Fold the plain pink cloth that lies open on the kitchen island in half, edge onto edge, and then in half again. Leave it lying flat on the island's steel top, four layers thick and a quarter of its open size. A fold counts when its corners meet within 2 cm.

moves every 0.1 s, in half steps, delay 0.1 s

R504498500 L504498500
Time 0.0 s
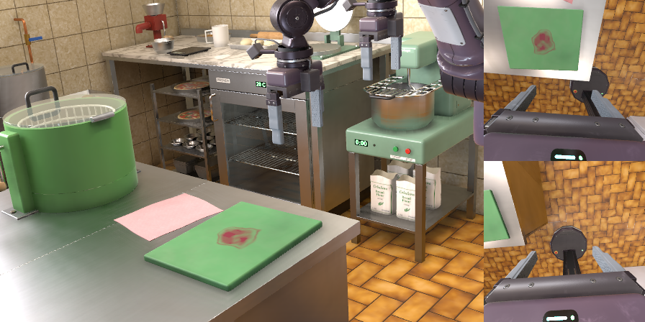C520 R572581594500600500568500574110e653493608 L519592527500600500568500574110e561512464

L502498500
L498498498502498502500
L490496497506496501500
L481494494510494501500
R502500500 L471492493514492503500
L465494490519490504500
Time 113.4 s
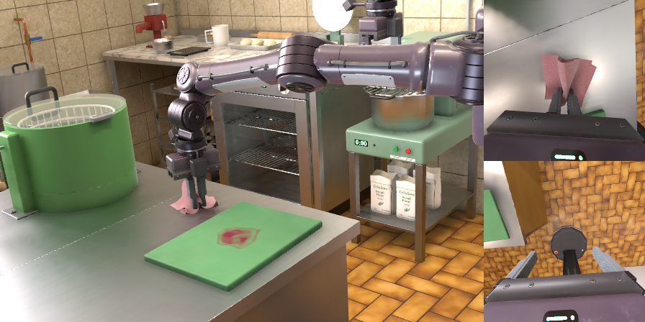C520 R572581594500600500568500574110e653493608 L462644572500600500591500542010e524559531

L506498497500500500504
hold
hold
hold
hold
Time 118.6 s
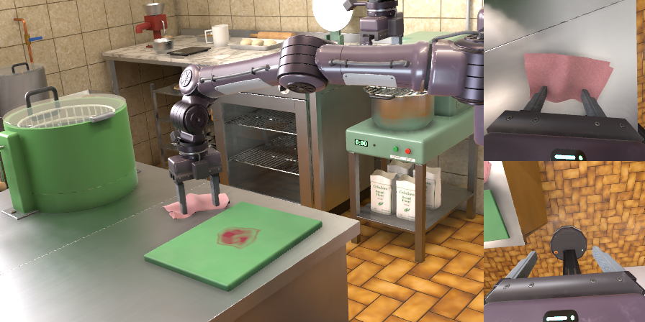C520 R573581594500600500568500574110e653493608 L463645572500600501591500542067e524559531

hold
L506510497498500498500
hold
L508510497500500500510
hold
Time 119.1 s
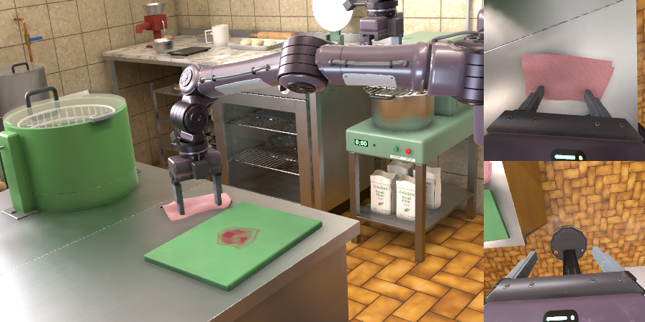C520 R573581594500600500568500574110e653493608 L463645572500600500591500542086e524559530

L506506495
L506492495498500498500
L506476495498500498521
L506462497
L509456493
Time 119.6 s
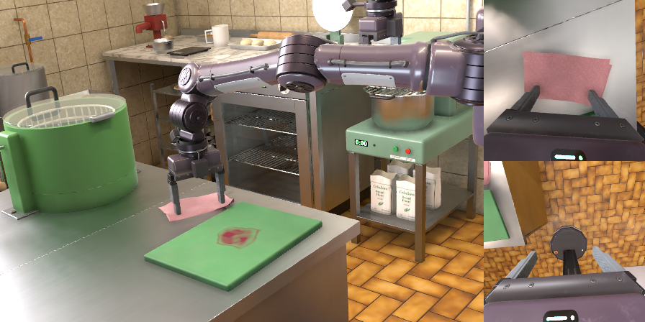C520 R572581595500600500568500574110e653493608 L463643572500600500591500542109e524557530

L513460489
L512464485
L511470487
L511478489
L509486493
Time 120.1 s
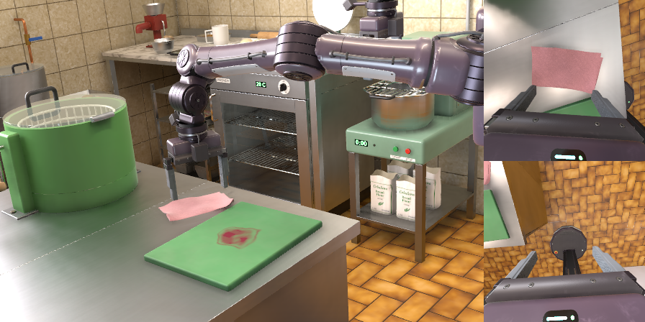C520 R572581594500600500568500574110e653493608 L464633569500600500591500542110e523551524

L506494495
hold
hold
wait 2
L504498500
L504498502
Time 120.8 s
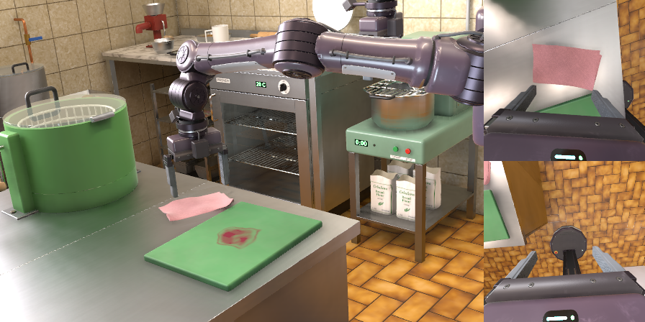C520 R572581594500600500568500574110e653493608 L465632568500600500591500542110e523551523

hold
L504498500
hold
hold
L504514500500500502474
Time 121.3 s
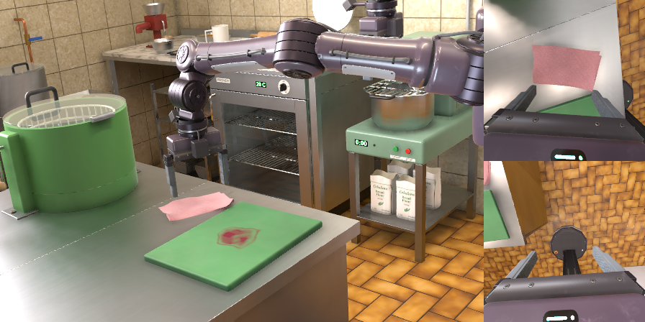C520 R572581594500600500568500574110e653493608 L464632568500600500591500542110e523551524

L504530500
L504538502
L504538502
L504534502
L504526500
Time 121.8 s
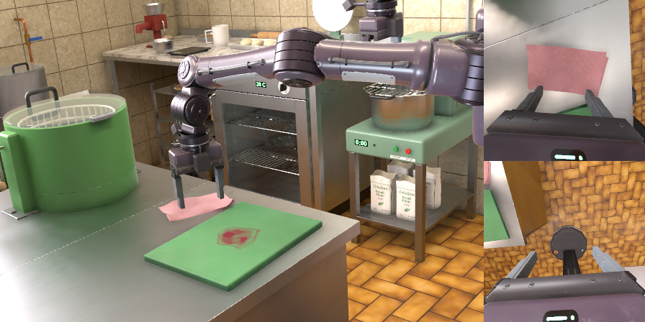C520 R572581594500600500568500574110e653493608 L464642569500600500591500542084e523556524

L504520500
L504516500
L506514499
L506512499
hold
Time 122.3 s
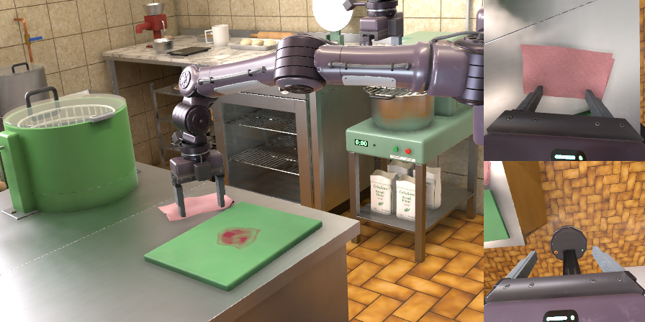C520 R573581594500600500568500574110e653493608 L464646569499600501591500542084e523558525

hold
L504514498
L504514498498500500493
hold
hold
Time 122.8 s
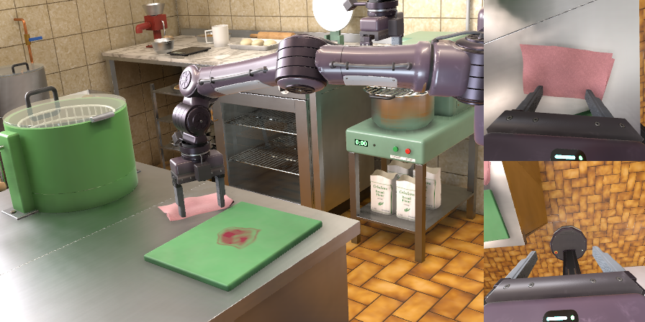C520 R573581594500600500568500574110e653493608 L464646569499600501591500542084e523558525

L504514498498500500504
Le501504508
hold
L504514498498500500492
hold
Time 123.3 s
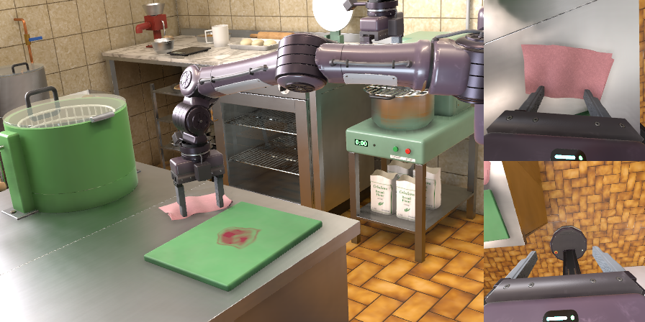C520 R573581594500600500568500574110e652493608 L464646569499600501591500542078e523558526

hold
hold
hold
hold
L506514495498500500493
hold
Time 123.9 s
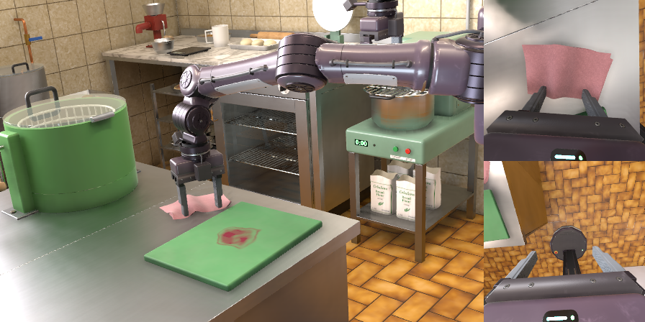C520 R573581594500600500568500574110e652493608 L464646569499600501591500542064e523558526

L504514496498500498492
hold
hold
hold
hold
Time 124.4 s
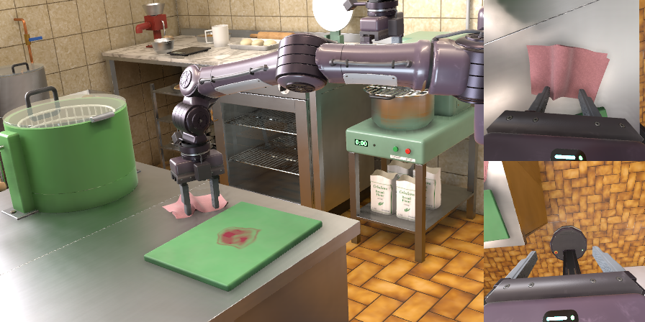C520 R573581594500600500568500574110e652493608 L464646569500600501591500542056e523558526

hold
L506514495500500500493
hold
hold
hold
hold
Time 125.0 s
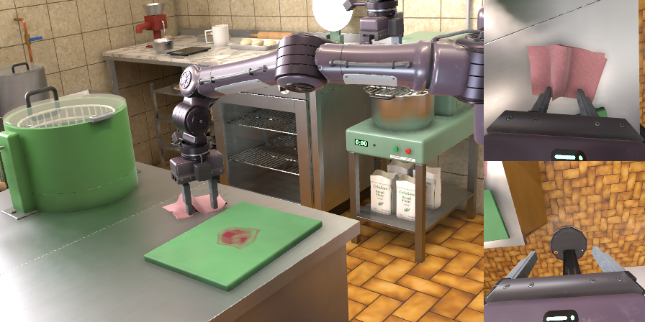C520 R573581594500600500568500574110e652493608 L464646569499600501591500542049e523558525

hold
L506514495498500498492
hold
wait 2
L506514495498500500494
hold
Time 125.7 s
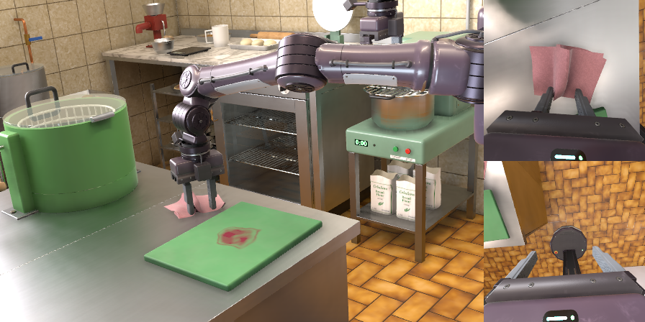C520 R573581594500600500568500574110e652493608 L464646569499600501591500542037e523558525

hold
hold
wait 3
L506512495498502498511
L506512495498502498523
hold
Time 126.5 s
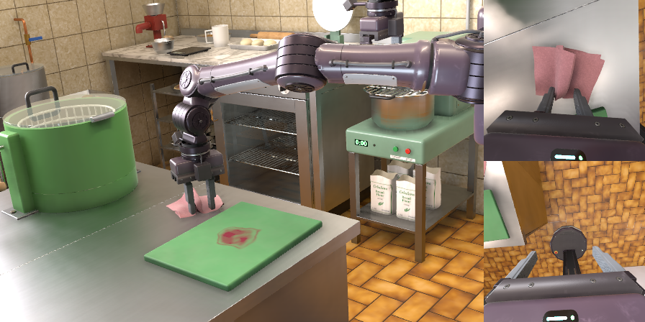C520 R572581594500600500568500574110e653493608 L464646569500600501591500542037e523558526

hold
hold
L504512496500500500513
hold
L506512495498500498500
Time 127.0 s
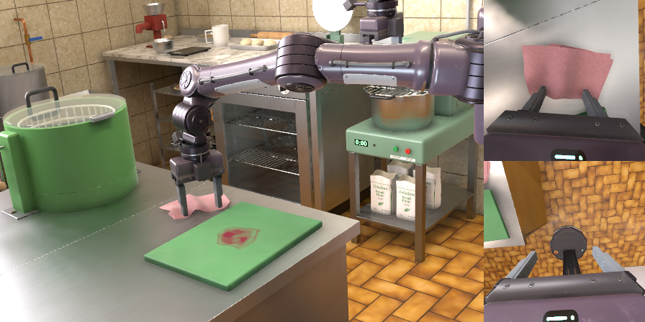C520 R573581594500600500568500574110e653493608 L464646569499600502591500542072e523558525

hold
L506512495498500498510
hold
L506512495498500500508
hold
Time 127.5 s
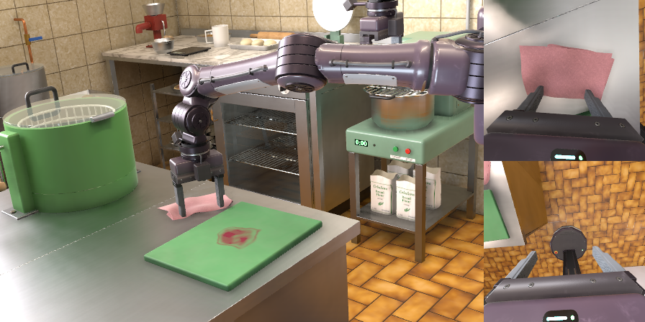C520 R573581594500600500568500574110e653493608 L464646569499600501591500542088e523558526

L506510495
L506498495
L506484495498500498490
L506476495500500500490
L506472497500500500460
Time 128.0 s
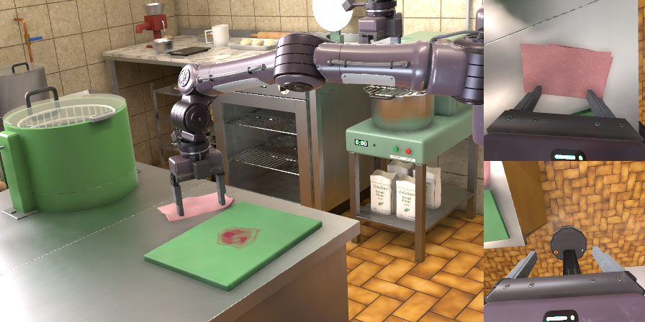C520 R572581595500600500568500574110e653493608 L464643569500600500591500541089e523556525

L507478493500500500460
L506484495500500500460
hold
hold
hold
